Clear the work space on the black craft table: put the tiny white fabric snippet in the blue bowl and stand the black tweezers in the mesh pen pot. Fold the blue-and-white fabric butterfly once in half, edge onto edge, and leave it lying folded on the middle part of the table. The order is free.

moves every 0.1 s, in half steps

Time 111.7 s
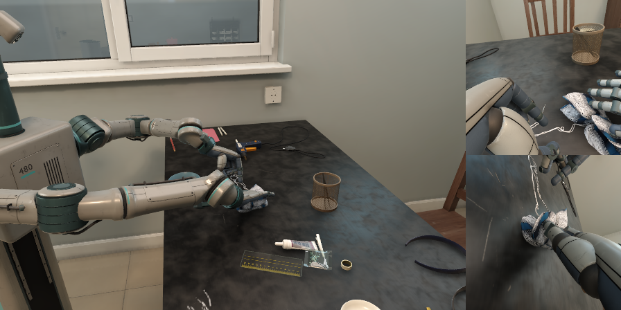C525 R514650453540591496535489593027t555604574i527640592m504650597r483641593l461620581e414595393 L500636492524586455412500453010t515473622i515432623m506464587r492468578l482468570e404613562

R499516504 L527512459493500495500i500498500
R500516500 L535516449491500495500
R501514498 L535520451489500494500
L525522464
R497500501 L514526479
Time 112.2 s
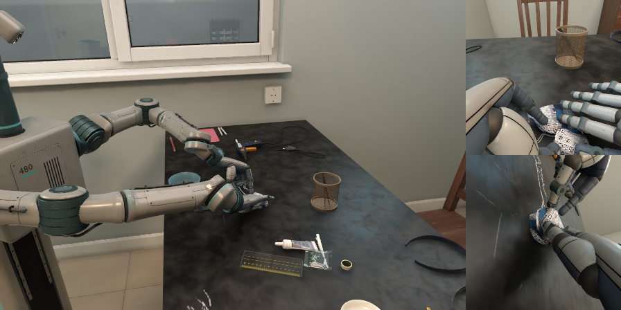C525 R514653453540592496535489593027t555604574i527640592m504650597r483641593l461620581e414597393 L508642481527582450412500453011t515474622i515431623m506464587r492468578l482468570e415596559

R495492496493502502500 L506528489
R491488488488504504500e500478494 L503528492t500497500e512488496
R489482483485506505500e500474494 L503516497t501487497i501510499m500501497r500501497l501500499
R490482481483506507500 Lt503478493i503519496m500502496r500501496l502501496
R490480481483506507500 Lt503478492i504522494m500502496r500501496
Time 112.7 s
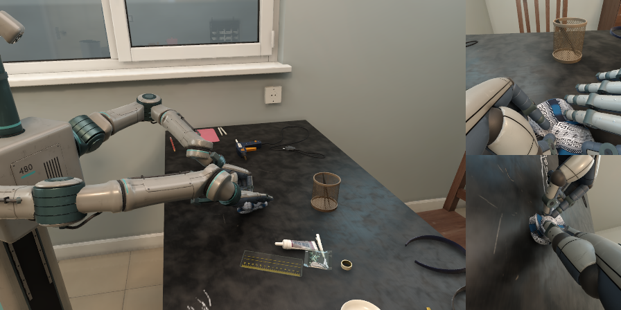C525 R511649449536592482539503592027t555604574i527640592m504650597r483641593l461620581e413591393 L509646480527582450412500453000t516459618i517444621m506465584r492469575l482469567e418592557

R488484485483506505500 Lt501490497i501510497m500502496r500501496l502501496
R491492488488504504500 Lt499501501i499499500m500502496r500501496l502500496
R494502494 Lt499504502i498495501m500502496r500501496l501501496
R499510497 Lt499505502i499494501m501501496r500501496l501501496
R499514497 Lt499505502i499494501m501501496r500501496l500500498
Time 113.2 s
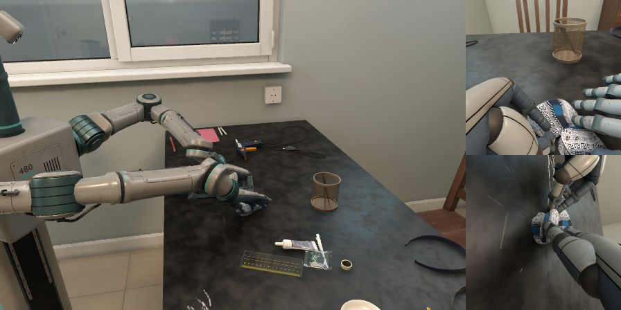C525 R510649446533591475541510591027t555604574i527640592m504650597r483641593l461620581e413587393 L509646480527582450412500453000t516461619i516441621m507467579r492471570l484470561e418592557

R498514499 Lt499505502i499495502
R501512498498500499500 Lt500512503i499490502m499497507r499498507l499498509
R501508498 Lt500511502m499497508
Ri500499501
Lm500498504r500499503l500498504
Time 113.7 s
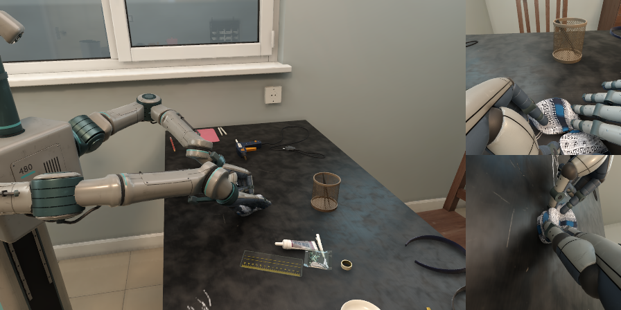C525 R509651446533591475541510591027t555604574i526641591m504650597r483641593l461620581e413588393 L509646480527582450412500453010t515473622i515432623m506464585r491469577l482469569e418592557

Ri500498502 Lm500499502r500500501l500499502
L500502500
R501494498497500497500i500498503
R499488496496500494500i501498503 L500504500i499499500
R499488491498500495500
R500492487498500495500 L500502500
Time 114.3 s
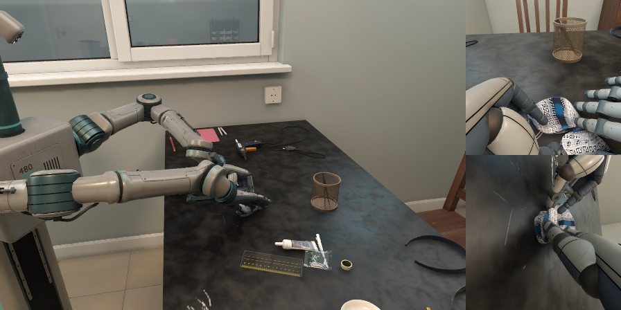C525 R509649445536589473541510591026t555604574i527639593m504650597r483641593l461620581e413585391 L509646480527582450412500453011t516474622i515431623m506464587r491469579l482468570e418592557

R502500488i500500499
R501506492i500501499 Lt499501500i500499500
R501510496
R501512498
R500512500 Li500499499
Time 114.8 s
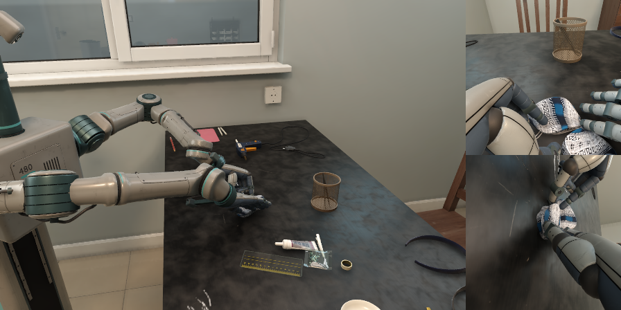C525 R510650443538589473541510591027t555604574i527640592m504650597r483641593l461620581e413585390 L509646480527582450412500453011t516474622i515431623m506464587r491469579l482468570e418592557

R500510500 Li500499499
R500508500 Li500499499
Ri500499501
hold
Ri501498502 Lt498501500
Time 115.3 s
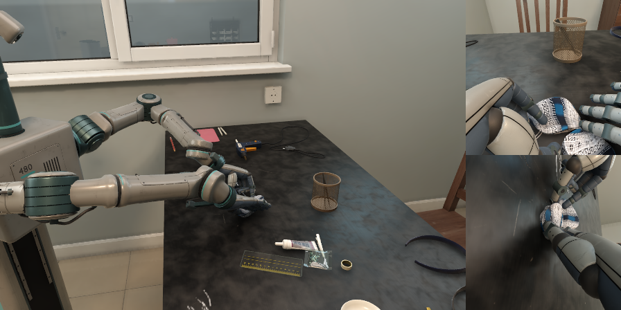C525 R510651443538589474541510591027t555604574i526641591m504650597r483641593l461620581e413585389 L509646480527582450412500453012t516474622i515430622m506463587r491469579l482468570e418592557

hold
hold
Ri501497503 Li500500501
hold
hold
hold
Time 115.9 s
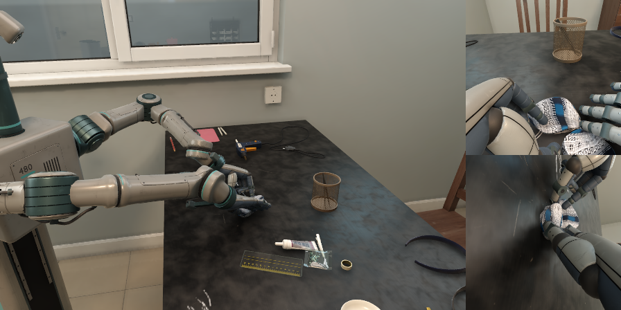C525 R510651443538589474541509591027t555604574i526640591m504650597r483641593l461620581e413585389 L509646480527582450412500453012t515474622i515431623m506463587r491469579l482468570e418592557

R503506499i502497504
hold
R500508500 Li499500500
R500510500 Lt498501501
hold
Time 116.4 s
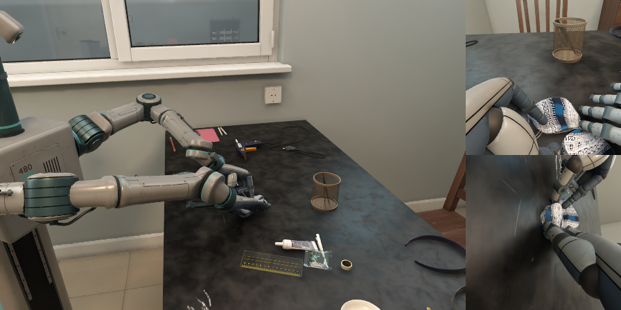C525 R510652443538589474541509591027t555604574i526641591m504650597r483641593l461620581e413586389 L509646480527582450412500453012t515474622i515431623m506464587r491469579l482468570e418592557

Ri502496505 Li500501500
hold
Ri503496505
Ri503495506
hold
Lt499502500
hold
Ri503495506
Lt499502500
hold
Ri504495505
Lt499502500i501499500
R500504500
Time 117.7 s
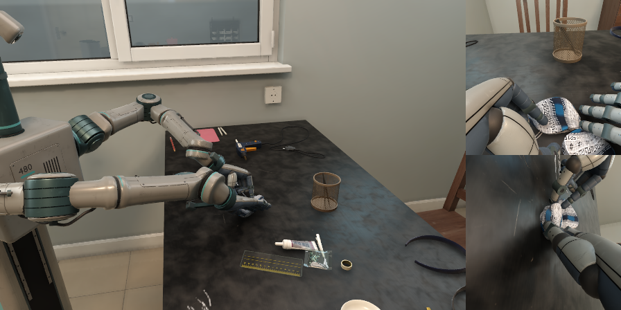C525 R510651443538589475541508591027t555604574i527641592m504650597r483641593l461620581e413586389 L509646480527582450412500453012t515474622i515431623m506464587r491469579l482468570e418592557

R500498500 Li500499500
R501494498i503495505
R500490500
R502486501 L500498500
R501484503 L500494500
